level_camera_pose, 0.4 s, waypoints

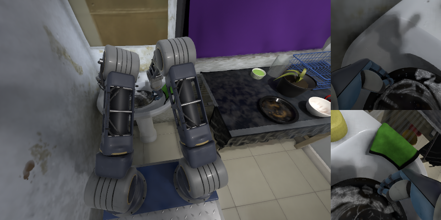R -83 654 597, -60 80 10, 80 59 7, 0, tips 15 36 103, 18 47 105, 3 43 104, -10 40 101. L -293 653 569, 54 80 26, 79 -59 16, 0, tips 13 -35 102, 14 -46 104, 2 -44 104, -10 -41 101. Camera 1462, 0 81 59, 100 0 0
R479663399440580510580559507000t500500500i500500500m500500500r500500500 L427663392554580526579441516000t500500500i500500500m500500500r500500500

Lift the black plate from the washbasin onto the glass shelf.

R488648391441580509581559506000t501526485i498482491m501493496r500497499 L435648383554580526579441517000t502477488i503515493m502510494r500502499
